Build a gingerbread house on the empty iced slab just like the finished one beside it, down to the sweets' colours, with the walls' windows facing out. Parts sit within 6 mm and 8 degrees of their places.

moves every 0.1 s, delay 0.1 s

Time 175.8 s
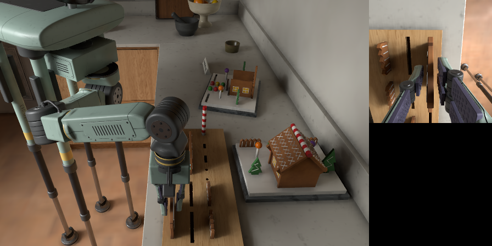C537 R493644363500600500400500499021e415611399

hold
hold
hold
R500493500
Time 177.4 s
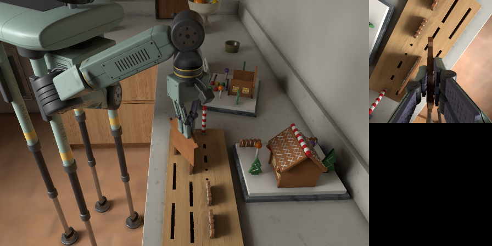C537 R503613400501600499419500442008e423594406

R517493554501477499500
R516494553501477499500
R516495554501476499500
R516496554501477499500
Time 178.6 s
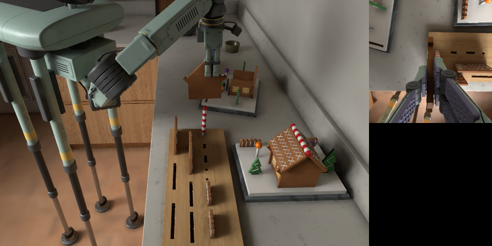C537 R522606467504600503506503400008e455588417

R515495554502477498500
R515495553501477498500e537500525
R515496554501477497500
R515497554502477497500
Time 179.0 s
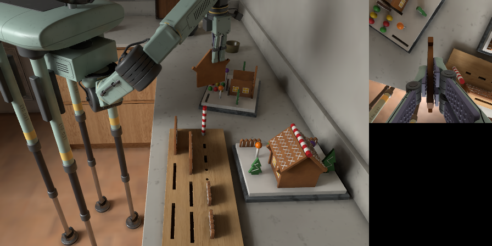C537 R529604491505600506540504408008e470587427

R515497553502478497500
R516497554501477497500
R516498553500477497500
R517502553499477498500e531505544
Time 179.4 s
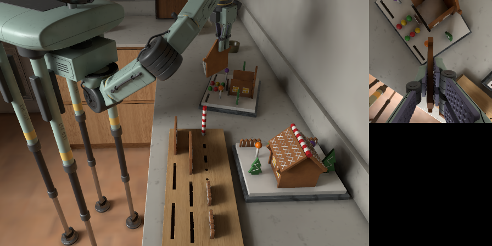C537 R535602513506599509568503426008e484586441

R519507553499477498500
R521515550497477499500
R521522544494477501500
R519530534493479502500
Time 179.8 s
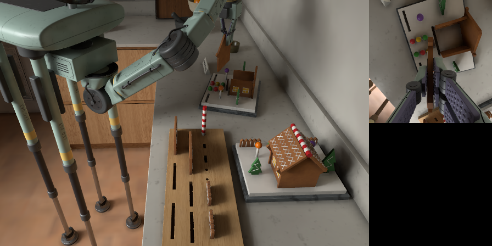C537 R542607535504600507588500453008e496589461

R518537523494483502500
R514538511496488501500
R510531502498493500500
R505519498
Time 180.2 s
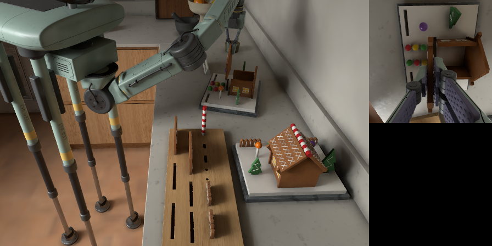C537 R548621543500600500597500474008e503595474

R502508498
R501502499
hold
hold
hold
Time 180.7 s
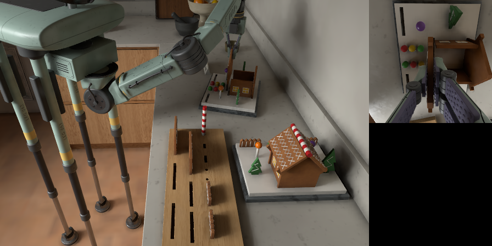C537 R549624543501600500597499475008e504598473

hold
R502500500
R505501501
R505503501
R503505501
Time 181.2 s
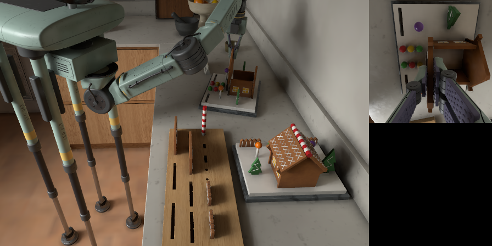C537 R551625543501600500597499475008e504598473

R501505500
R501505500
R500506500
R500506500
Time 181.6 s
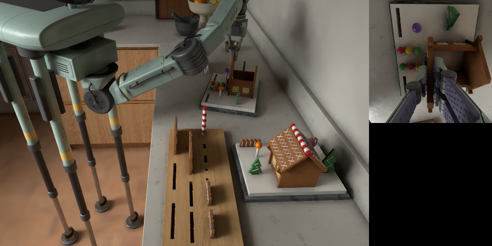C537 R551627543501600500597499475008e505599473

R500505499
R500505499
R500506500
R500506500
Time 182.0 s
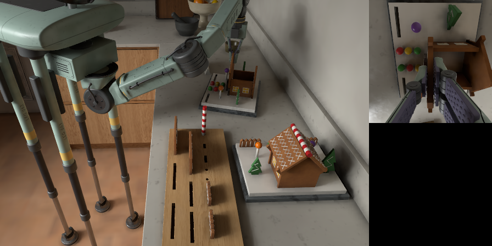C537 R551630543501600500597499475008e505600472

R500506500
R500505500
R500506500
R500506500
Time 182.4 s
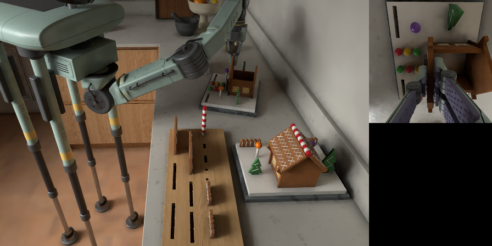C537 R551632543501600500597499475008e506601471

R500506500
R500505500
R500505500
R500506500
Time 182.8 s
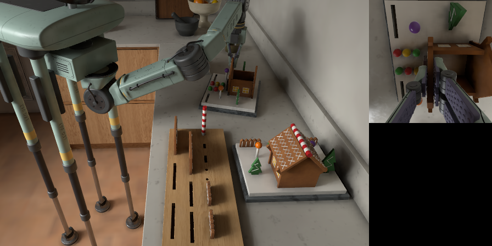C537 R551635543501600500597499475008e506602470

R500506500
R500506500
R500505500
R500505500
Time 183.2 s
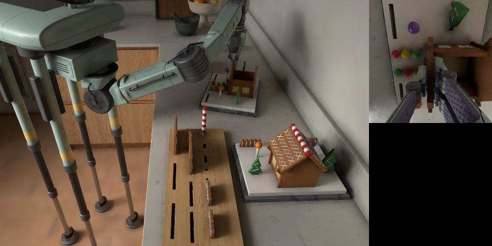C537 R551637543501600500597499475008e506603470

R500504499
R500503499
R500503500
R500504500
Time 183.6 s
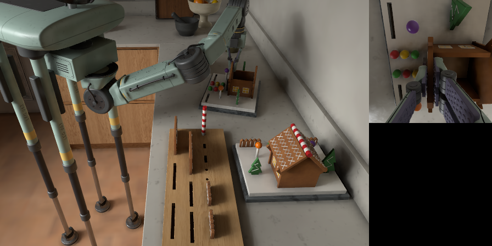C537 R551639543501600500597499475008e507604469

R500505500
R500504500
hold
hold
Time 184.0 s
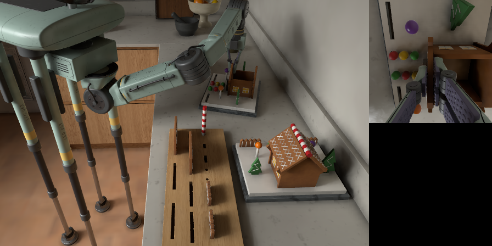C537 R551641543501600500597499475008e507605468

hold
R500500500500500500513
hold
hold
hold
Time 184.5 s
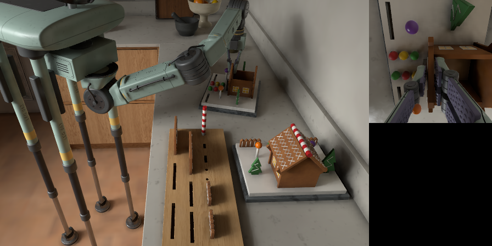C537 R551641543501600500597499475016e507605468

hold
hold
hold
hold
R500489500
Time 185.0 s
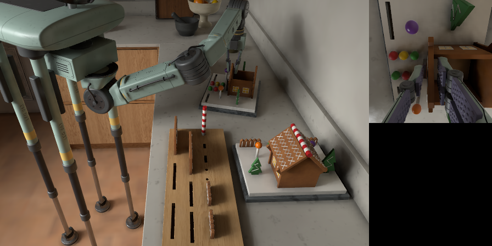C537 R551641543501600500597499475021e507605468

R500477499
R497466493500504500500
R495466482500509500500
R492477465500517500500
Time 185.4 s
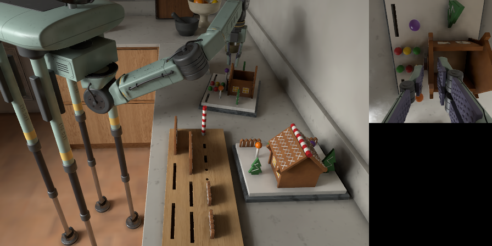C537 R551631541501600500596499471021e505601470

R490493450500525500500
R488504445500528501500
R487507445500529501500
R486507445500530501500
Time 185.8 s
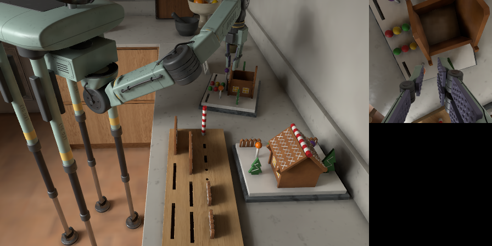C537 R547628521501600500580500440021e499597454

R487507447500530500500
R488508447500530500500
R489510448500529501500
R489510446500529501500
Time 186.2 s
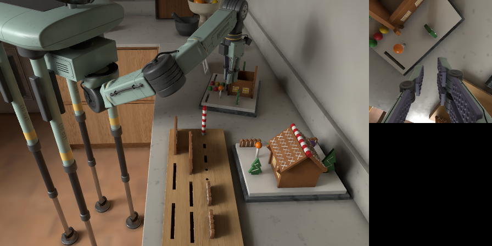C537 R542631498501600500547500412021e487596435

R489509446500529501500
R488509445500530501500e465503470
R488509448500529501500
R488509447500529500500
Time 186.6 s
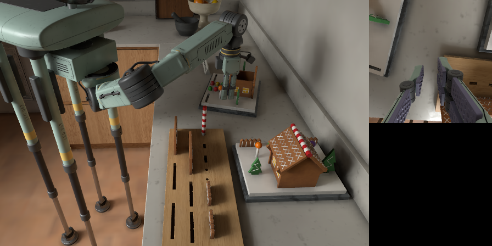C537 R537635476500600501506501400021e472597420

R488508444499530500500
R488507444499529500500
R489507445500529501500e471510482
R488509445500529501500e474518481
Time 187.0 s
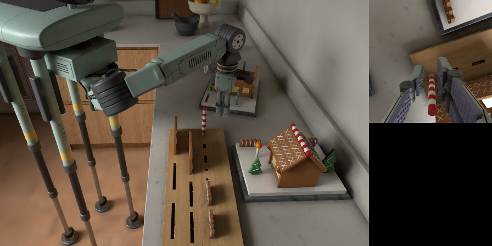C537 R532638453501600500464500407021e456597411

R487510445500529500500e473514484
R487508448499529500500e471505490
R487507447499529500500
R487508446500529500500
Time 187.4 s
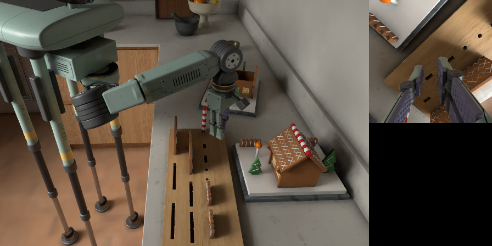C537 R527642430500600500428500430021e444602404

R486509446500529500500
R486509445499530501500
R487508447499529501500
R489510449500527500500
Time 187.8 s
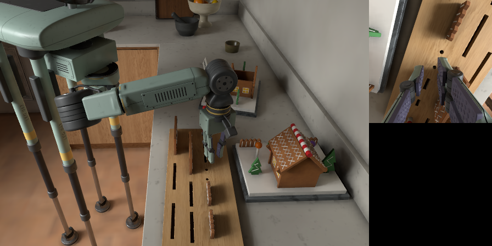C537 R522646407500600500406500467021e434603402

R490513454500524500500
R493514467499517500500
R495513481499510500500
R498508493499504500500
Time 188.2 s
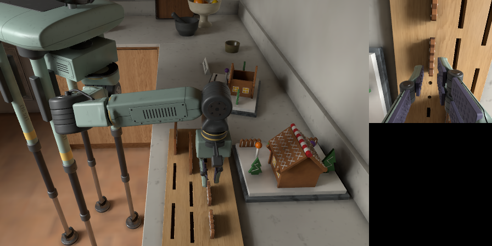C537 R518651390500600501400500497021e430605401

hold
R501500500
hold
R500501500
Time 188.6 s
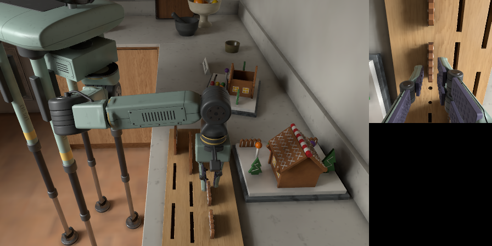C537 R518652389500600500400500499021e430606401

R500509500
R500518499
R500520499500501500500
R500516500
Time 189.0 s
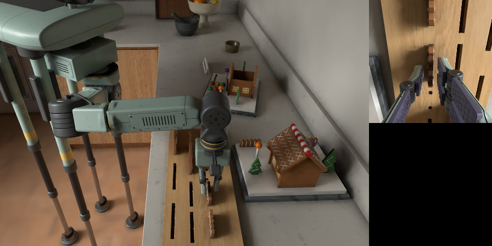C537 R518657388500600500400500499021e429607400

R500510500
R499507500
hold
R500501500
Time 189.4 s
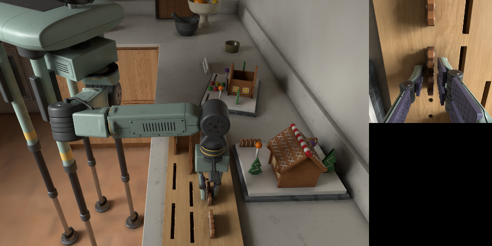C537 R518661388500600500400500500021e429609399

hold
hold
R500500500500500500487
hold
hold
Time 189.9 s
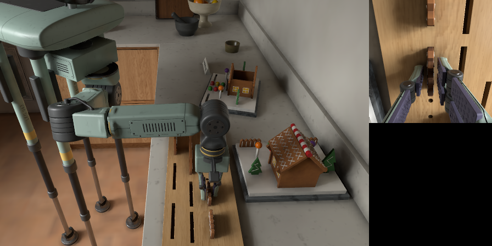C537 R518661388500600500400500500018e429609399

hold
hold
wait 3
R500489500
R499477500
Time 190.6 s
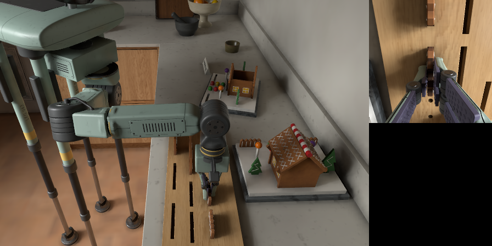C537 R518661388500600500400500500008e429609399

R500462501
R500452503500498500500
R501445508500493500500
R501447514500488500500
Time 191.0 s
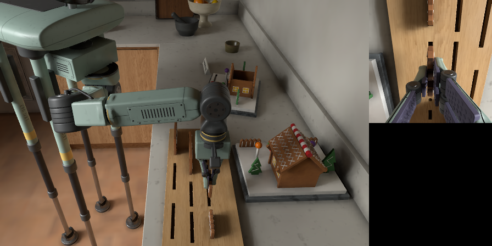C537 R518647389500600500400500499008e430603402

R503450521500482500500e511484509
R504454527500478500500
R505462536500476500500
R506472545500476500500
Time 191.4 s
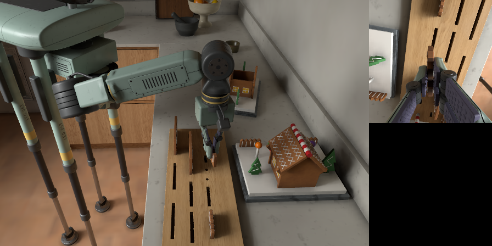C537 R519626397501600500403501476008e434596406

R506484551500476501500
R507494553500476501500
R506502554500476500500
R505507555501476500500
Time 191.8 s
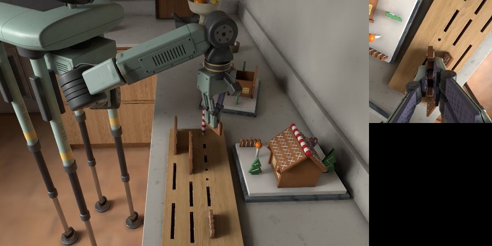C537 R521618417500600499417500444008e438592409

R505508554501477500500
R507508554501477500500
R507508554501476500500
R506509553500476500500
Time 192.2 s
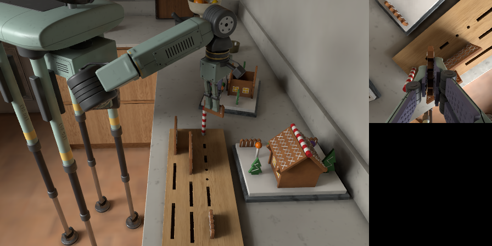C537 R523621440501600500442500419008e444592410

R507510554500476500500
R507511557501476500500
R507510556501477500500e535506511
R506510553501477500500
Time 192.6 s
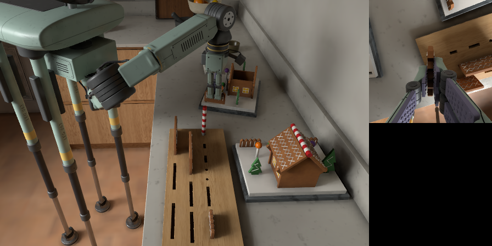C537 R526625463501600500473500404008e456593413

R506510553501477500500
R506510554500476500500
R507509555500476500500
R507509555500476500500
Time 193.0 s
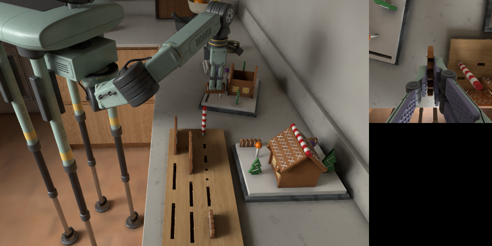C537 R528629486500600500507500400008e471595421

R506509554501477500500
R506509554501476500500
R506509554501476499500
R507510554501476499500
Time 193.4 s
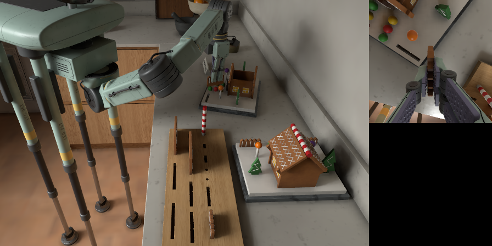C537 R530633509500600500541500409008e486596434

R507509552500477500500
R506509553500477500500
R506510555501476499500
R506511554501477499500
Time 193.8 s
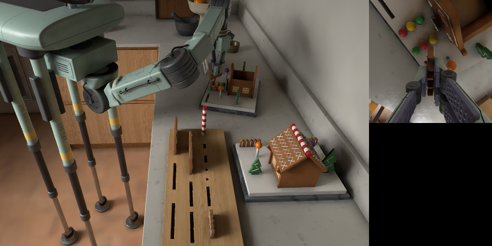C537 R533637532500600499570500428008e498598452

R506514553501477499500
R506517552500477500500
R506519546501478500500
R505521539501481499500
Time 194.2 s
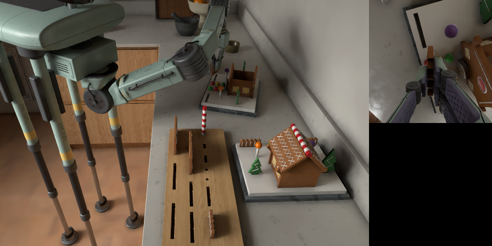C537 R535643554500600499590500456008e506602471

R503522524501488499500
R502519511501493499500
R502513503
hold
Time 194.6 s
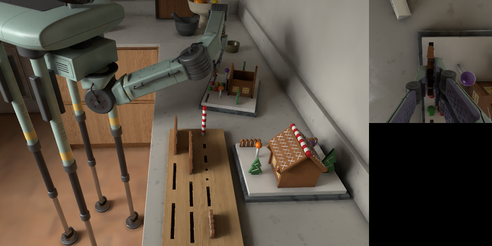C537 R536651566500600500597500475008e510608481

hold
R500499499
hold
hold
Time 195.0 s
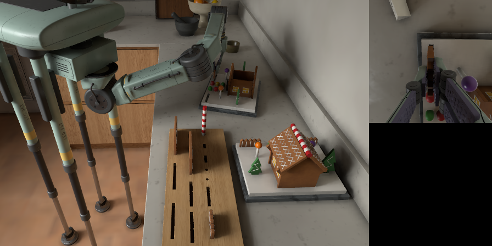C537 R536652566501600501597500475008e510608481

R500501500
R500504499499500501500
R501506499
R501506500499500501500
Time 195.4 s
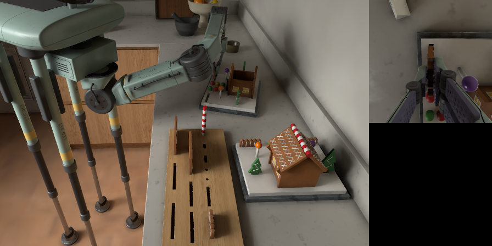C537 R536653566500600500597500475008e510609481

R500505500
R499505500
R500504500
R500503500
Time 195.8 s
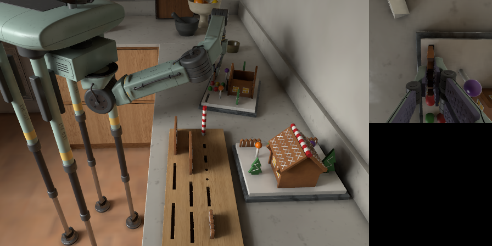C537 R536656566499600499597501475008e510610481

R500503500
R500504500
R500504500
R500503500
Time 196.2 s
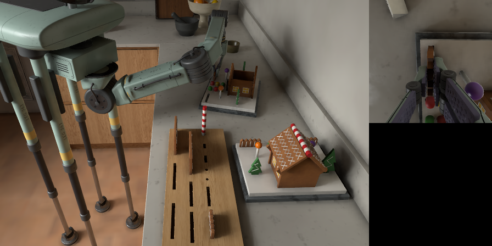C537 R536657566499600499597501475008e510610481

R500503500
hold
R500501500
hold
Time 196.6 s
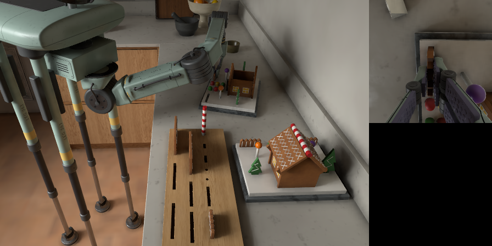C537 R536658566499600499597500475008e511611481

hold
R500500500500500500513
hold
hold
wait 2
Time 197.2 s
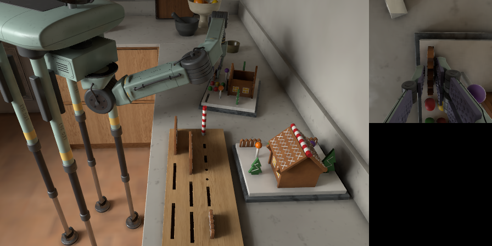C537 R536658566499600499597500475020e511611481

hold
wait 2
R499489499
R499476498
R498461494500503499500
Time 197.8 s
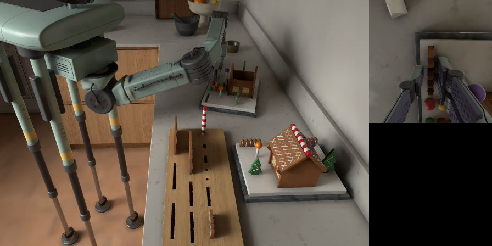C537 R536657566499600499597501475021e510610481

R498455488500506500500
R497457475500512500500
R496465462500518500500e489484471
R495475452499521500500
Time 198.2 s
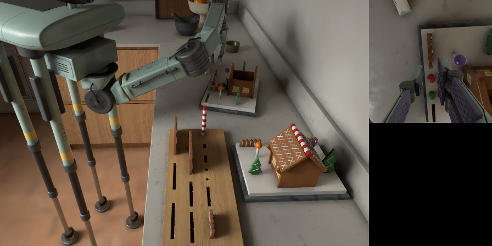C537 R535639560500600500594500466021e507602478

R495483447499521501500
R495489444500522501500
R496492443500522500500
R496496444500522500500
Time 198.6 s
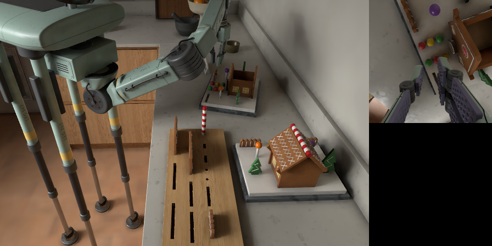C537 R533631539500600500580500439021e501597459

R495498445499522501500
R495499444499522501500
R495500442499523501500
R494501443500522500500
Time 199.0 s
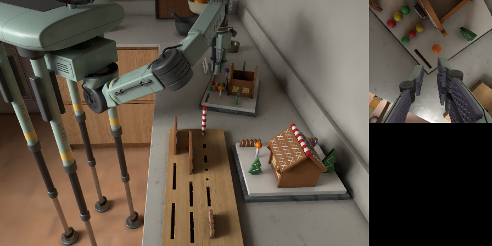C537 R531630516500600500557500418021e490595440

R494501444500522501500
R494501444500522501500
R495501446499522501500
R496500446499522500500
